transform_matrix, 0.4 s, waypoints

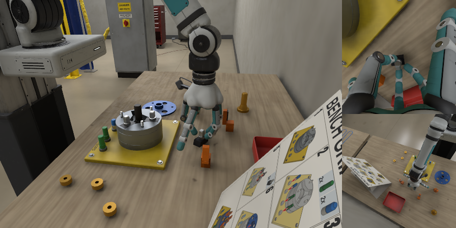R 589 -118 35, 0 -3 -100, 100 -8 0, 25, tips 0 -21 146, 111 -36 131, 12 16 146, -12 17 146, -112 -36 129. Base. Camera 626 -697 392, -19 87 -46, 98 20 -4
matrix: 0.083 0.997 0.002 0.589 0.996 -0.083 -0.035 -0.118 -0.034 0.005 -0.999 0.035; gripper: 0.025; thumb: 0.000 -0.021 0.146; index: 0.111 -0.036 0.131; middle: 0.012 0.016 0.146; ring: -0.012 0.017 0.146; little: -0.112 -0.036 0.129
base: 0.000 0.000 0.000

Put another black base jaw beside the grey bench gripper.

matrix: 0.221 0.975 0.003 0.580 0.975 -0.221 -0.028 -0.121 -0.027 0.009 -1.000 0.103; index: 0.113 -0.036 0.129; middle: 0.012 0.017 0.146; ring: -0.013 0.017 0.147; little: -0.112 -0.036 0.130
